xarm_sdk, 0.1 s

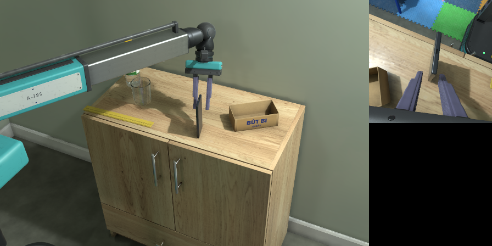R 699 -426 896, -45 -13 -88, -27 96 0, 34. Camera -553 -1040 1943, 68 38 -63, 45 -89 -4
arm.set_servo_cartesian([698.5, -425.6, 895.9, -179.7, -28.0, -164.8])
arm.set_gripper_position(228)

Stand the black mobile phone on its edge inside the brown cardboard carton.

arm.set_servo_cartesian([698.5, -425.6, 895.9, -179.7, -28.0, -164.7])
arm.set_gripper_position(2)
